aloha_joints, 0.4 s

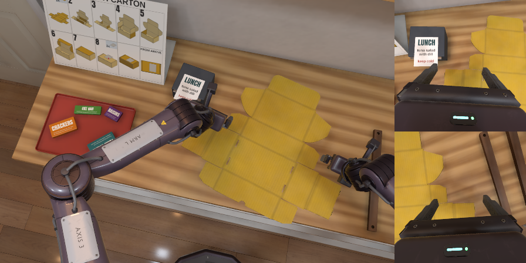R joints 89 48 -108 91 -60 -18 -34, 580 -276 983, 33 -9 -94, -26 -97 0, 110. L joints 85 37 -100 83 -48 -18 -64, 661 149 1019, 51 -13 -85, -25 -97 0, 110. Torso joints 856. Base. Camera 258 108 2023, 31 7 -95, 21 -98 0
[1.482, 0.651, -1.740, 1.445, -0.839, -0.316, -1.126, 1.00, 1.556, 0.842, -1.885, 1.586, -1.049, -0.313, -0.600, 1.00, 0.856, 0.000, 0.000, 0.000]

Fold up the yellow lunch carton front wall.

[1.428, 0.627, -1.762, 1.390, -0.768, -0.320, -1.165, 0.64, 1.511, 0.831, -1.899, 1.561, -0.998, -0.330, -0.618, 0.66, 0.855, 0.000, 0.000, 0.000]
